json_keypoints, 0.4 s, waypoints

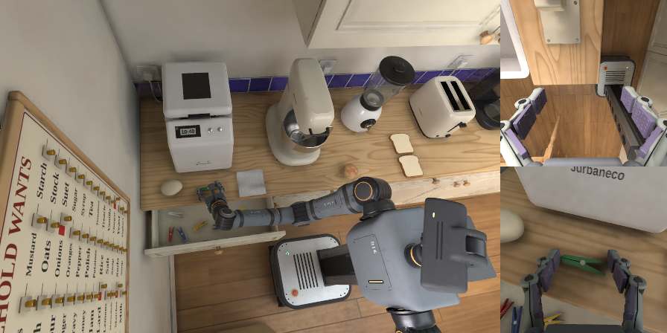R 611 -395 919, 21 -77 -60, -96 -27 0, 72. L 402 338 1118, 0 0 -100, 0 -100 0, 106. Camera 618 -13 2055, -16 -37 -91, -98 15 12
{"right": {"points": [585.1, -302.6, 991.7, 655.0, -382.4, 919.2, 566.6, -406.9, 919.0]}, "left": {"points": [402.4, 338.0, 1237.7, 402.2, 275.0, 1117.7, 402.1, 401.0, 1117.7]}}

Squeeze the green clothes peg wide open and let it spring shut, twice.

{"right": {"points": [584.9, -302.9, 993.0, 661.9, -380.5, 920.3, 559.1, -409.2, 920.3]}, "left": {"points": [402.3, 337.9, 1237.7, 402.2, 274.9, 1117.7, 402.2, 400.9, 1117.8]}}
